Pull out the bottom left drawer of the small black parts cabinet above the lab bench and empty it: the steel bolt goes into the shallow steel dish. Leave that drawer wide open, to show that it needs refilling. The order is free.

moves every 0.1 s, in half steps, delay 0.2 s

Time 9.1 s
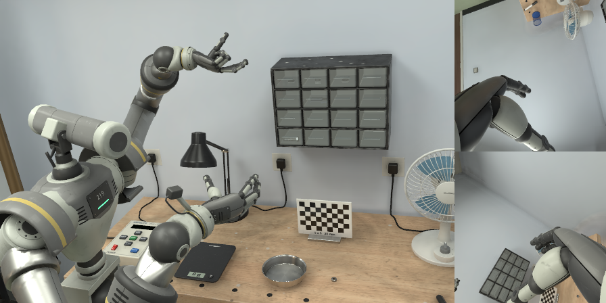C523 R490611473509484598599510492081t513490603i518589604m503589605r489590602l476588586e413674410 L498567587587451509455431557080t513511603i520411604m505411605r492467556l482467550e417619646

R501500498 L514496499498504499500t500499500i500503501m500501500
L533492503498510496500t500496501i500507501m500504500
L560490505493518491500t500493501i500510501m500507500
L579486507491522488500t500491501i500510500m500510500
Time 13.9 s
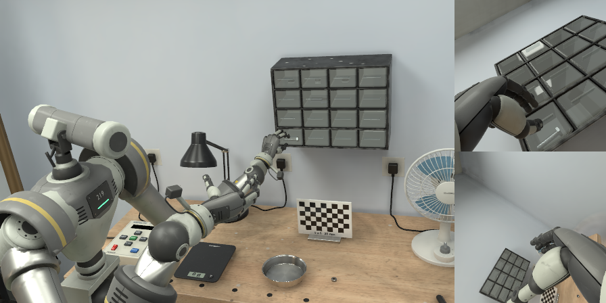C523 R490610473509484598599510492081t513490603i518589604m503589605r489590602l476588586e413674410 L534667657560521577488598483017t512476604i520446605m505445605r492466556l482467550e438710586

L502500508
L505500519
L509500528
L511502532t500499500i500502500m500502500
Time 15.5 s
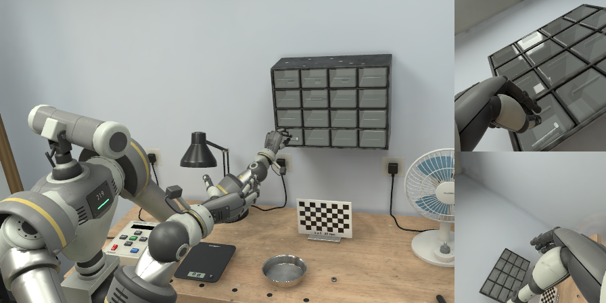C523 R490610473509484598599510492081t513490603i518589604m503589605r489590602l476588586e413674410 L537668666560521577488598484000t513469604i520457606m505457605r492466555l482467550e441706594

L489500475r500500498l501500498
L483500455r500500498l500500498
L477500437r500500498l500500498
L474500426
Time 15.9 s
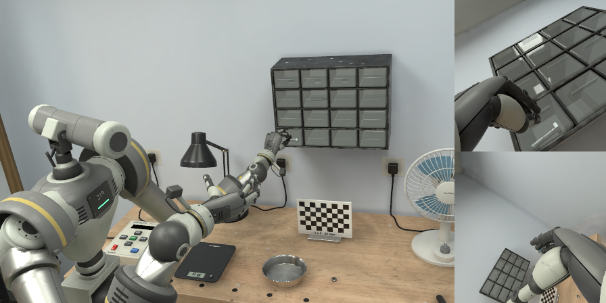C523 R490610473509484598599510492081t513490603i518589604m503589605r489590602l476588586e413674410 L536668663560520577488598484000t512467604i520457605m505457604r492466552l483467547e440707592

L473500424i495515493r500500498l500500498
L475500427e466520464
L476500435e457516493
L481500449r500499498l500499499e461510512
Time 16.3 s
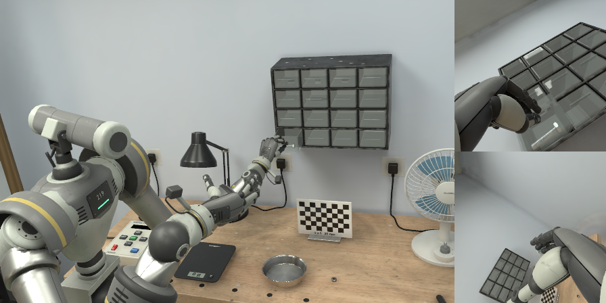C523 R490610473509484598599510492081t513490603i518589604m503589605r489590602l476588586e413674410 L531668648560520577488598484000t513467604i521458605m505457604r492466550l482467545e435712580

L488500465e471504518
L494500483e485502514
hold
hold
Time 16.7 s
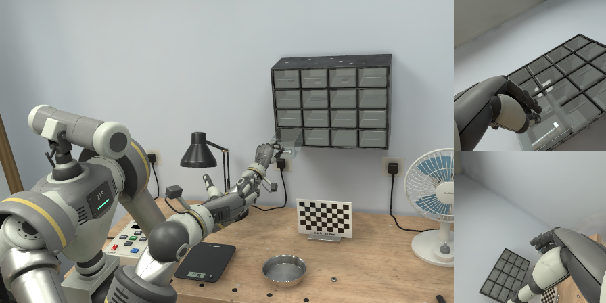C523 R490610473509484598599510492081t513490603i518589604m503589605r489590602l476588586e413674410 L527668637560520577488598484000t513468604i521458605m505457604r492465548l482466544e427715581

hold
L496498486498500503500t501484494i497508497m500506497e492500505
L490496473493500508500t500499500i500501500m500501500e488500509
L487494462488500509500t500502500i500499500m500499500e493502491
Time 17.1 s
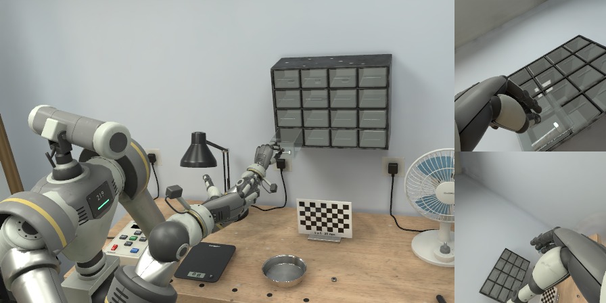C523 R490610473509484598599510492081t513490603i518589604m503589605r489590602l476588586e413674410 L526668636560520577488598484000t513468604i521458605m505457604r492465548l482466543e427715582

L489488463484498511500t500508501i500493500m500495500r500500502l500501502e510504467
L494476478480494514500t500509501i500490501m500491501r500501503l501502502e533498468
L500466493474492517500t500510501i501488500m500489501l500501504
L504460500470492519500t500506501i499491500r500501505l500500503
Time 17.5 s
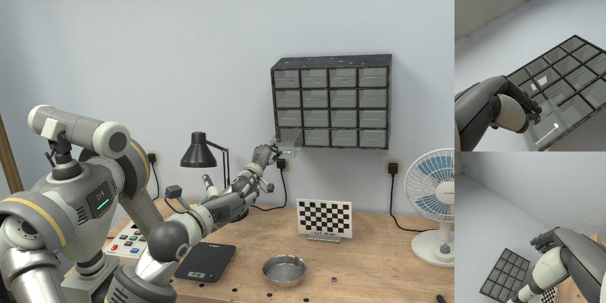C523 R490610473509484598599510492081t513490603i518589604m503589605r489590602l476588586e413674410 L524667630558530576482595476000t513468604i521457606m505456604r492465548l482466544e426715579

L505458503470492519500t500502500l500500502
L505458503472492520500r500499503l500500501
L503458502469492521500r500500501l500500501
L504460505469492521500r500500501l500500501
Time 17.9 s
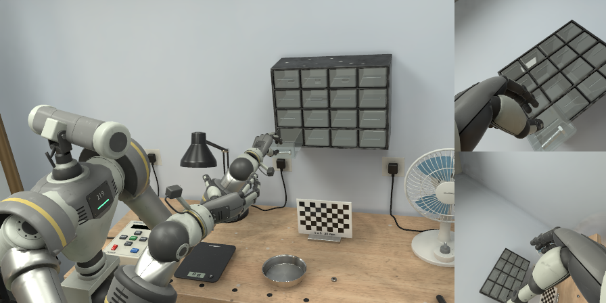C523 R490610473509484598599510492081t513490603i518589604m503589605r489590602l476588586e413674410 L524659629548553570472585455018t513476605i520445606m505446605r492467553l482467548e440711577

L507466509470492519500l501500502
L506474513468490518500
L509480517468490518500
L510490522469490517500
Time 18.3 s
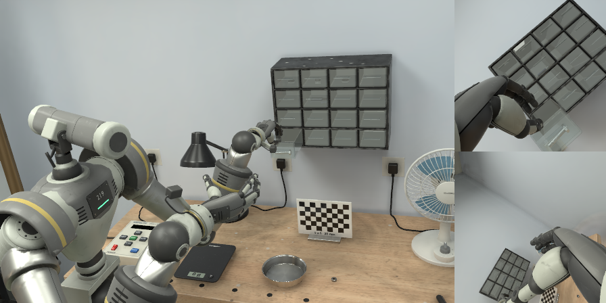C523 R490610473509484598599510492081t513490603i518589604m503589605r489590602l476588586e413674410 L525652630535574558463568436018t513476604i520445606m505445605r492467555l482467549e458701575

L510498527468490516500
L512504528468490516500
L512504528468490516500e538444518
L512506528469490514500
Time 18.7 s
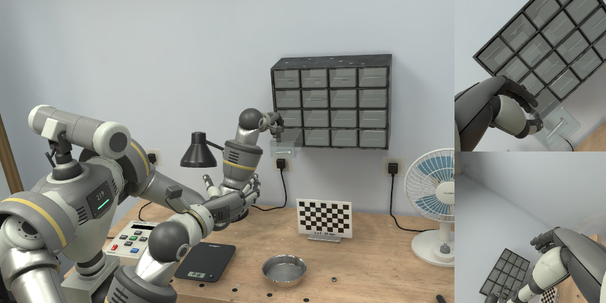C523 R490610473509484598599510492081t513490603i518589604m503589605r489590602l476588586e413674410 L526650634520589541462545420018t513476604i520445606m505445605r492467555l482467550e472688575

L512506530469488514500
L512506530468490516500e536432502
L510506529468490516500e537424492
L513508526469490514500e533422499
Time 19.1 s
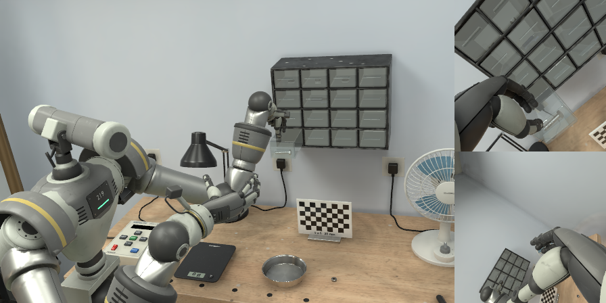C523 R490610473509484598599510492081t513490603i518589604m503589605r489590602l476588586e413674410 L528652639507598519465520409018t513476604i520445606m505445605r492467555l483467550e479675578

L512508528469490514500e525422508
L512508528471490513500e516430524
L509506524475492511500e511434525
L506504517481494509500e505448515
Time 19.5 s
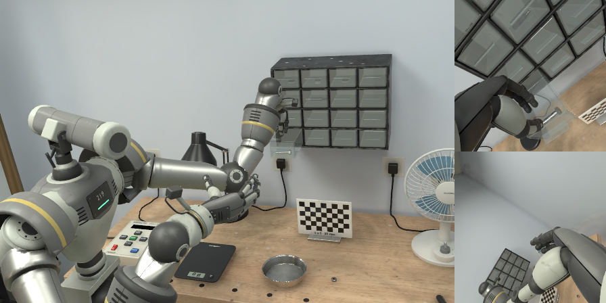C523 R490611473509484598599510492081t513490603i518589604m503589605r489590602l476588586e413674410 L531653644495600495471493405018t513476604i520445606m505445605r492467555l482467550e487658579

L504502509487496506500e503464511
L501502505
hold
hold
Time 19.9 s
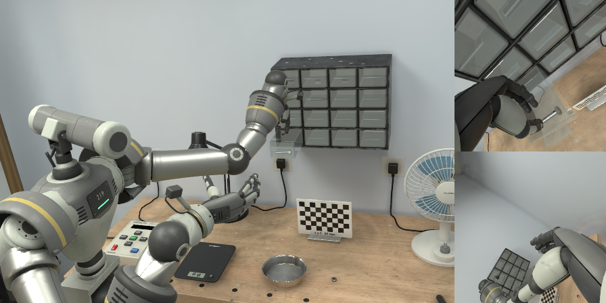C523 R490610473509484598599510492081t513490603i518589604m503589605r489590602l476588586e413674410 L532654648489597479477477406018t513476604i520445606m505445605r492467555l483467550e488647583

hold
L503500499497500501500
L502502501492500502500
L501502503484500504500
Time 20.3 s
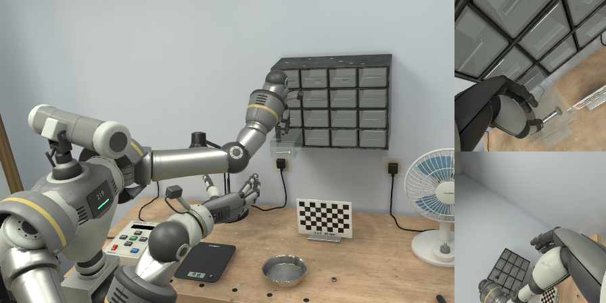C523 R490610473509484598599510492081t513490603i518589604m503589605r489590602l476588586e413674410 L532654648488597479477476406018t513476604i520445606m505445605r492467555l483467550e488647583

L501504505480500507500
L501514505480500507500
L502524504484500504500
L502534501492500502500
